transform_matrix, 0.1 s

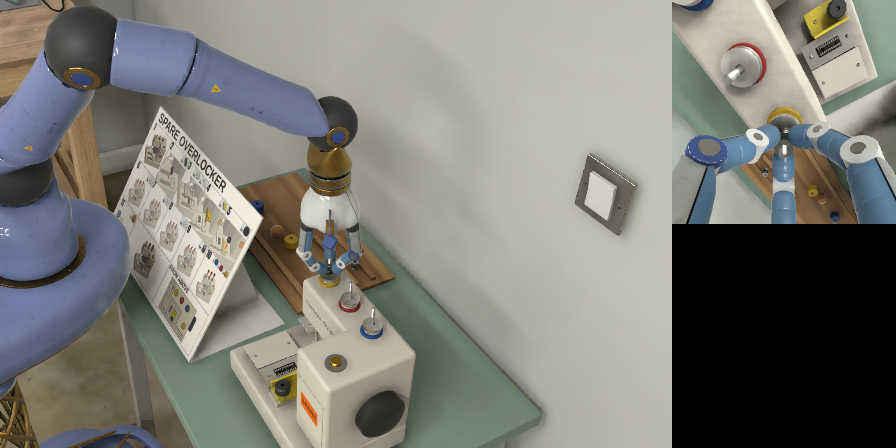R 372 -365 248, 4 0 -100, -28 96 -1, 10, tips 0 -12 147, 11 6 146, -12 6 146. Base. Camera -288 -1024 1037, 57 56 -61, 72 -69 4
matrix: -0.959 -0.281 0.038 0.372 -0.281 0.960 -0.003 -0.365 -0.036 -0.014 -0.999 0.248; gripper: 0.010; thumb: 0.000 -0.012 0.147; index: 0.011 0.006 0.146; middle: -0.012 0.006 0.146
base: 0.000 0.000 0.000

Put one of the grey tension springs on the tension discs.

matrix: -0.959 -0.281 0.038 0.372 -0.282 0.960 -0.003 -0.365 -0.036 -0.014 -0.999 0.245; gripper: 0.000; thumb: 0.000 -0.011 0.146; index: 0.010 0.005 0.145; middle: -0.011 0.005 0.145
